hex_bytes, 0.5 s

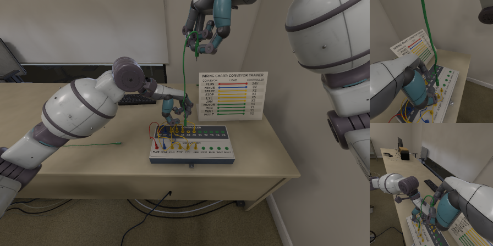R 31 123 387, -29 94 -19, -65 -5 76, 0, tips 24 43 132, 27 69 135, 9 55 79. L -12 379 392, 26 93 -26, -69 -1 -72, 12, tips 24 -35 133, 26 -81 135, 8 -54 93. Base. Head 0 45. Camera 627, 0 71 71, 100 0 0

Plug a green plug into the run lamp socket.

800800800800800800FFF8008008008008008008008008008EE80A857800800800E6F800800800800800800800800800800800800800800
